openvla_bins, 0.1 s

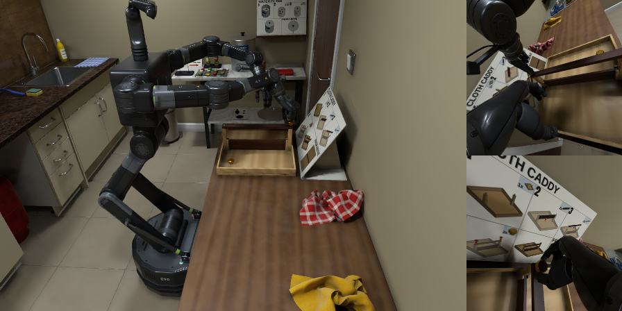R 265 -157 1474, 4 84 54, 84 26 -48, 13, tips 12 27 125, 18 66 125, 6 45 70, -10 42 61, -22 41 56. L 146 -266 1608, 4 84 53, -45 -46 76, 69, tips 15 -5 125, 24 -89 125, 6 -89 125, -10 -41 66, -22 -39 60. Base. Camera 833, -4 -84 -54

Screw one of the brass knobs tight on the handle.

128 128 128 128 128 128 1 126 119 130 127 136 130 128 128 128 128 128 128 128 128 128 128 128 128 128 128 128 184 128 128 128 128 128 128 128 128 128 128 128 128 128 128 128 128 128 128
